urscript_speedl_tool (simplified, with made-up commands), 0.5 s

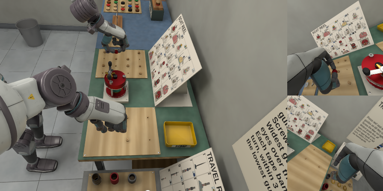R -62 539 285, 0 100 0, 100 0 6, 11, tips 22 36 153, 23 80 155, 9 55 92. L -89 592 743, 1 100 0, -93 0 -36, 4, tips 24 -40 133, 27 -73 136, 9 -56 79. Base. Camera 728, 6 78 62, 100 -8 0

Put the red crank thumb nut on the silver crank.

right: speedl(in_tool([0.000, 0.000, 0.000, 0.00, 0.00, 0.00]), a=5)
right: rq_move(231)
right: set_thumb([0.000, 0.000, 0.000])
right: set_index([0.000, 0.000, 0.000])
right: set_middle([0.000, 0.000, 0.000])
left: speedl(in_tool([0.174, 0.091, -0.104, -0.01, -0.01, -0.28]), a=5)
left: rq_move(255)
left: set_thumb([0.000, 0.000, 0.000])
left: set_index([0.000, 0.000, 0.000])
left: set_middle([0.000, 0.000, 0.000])
set_base([0.000, 0.000, 0.000])
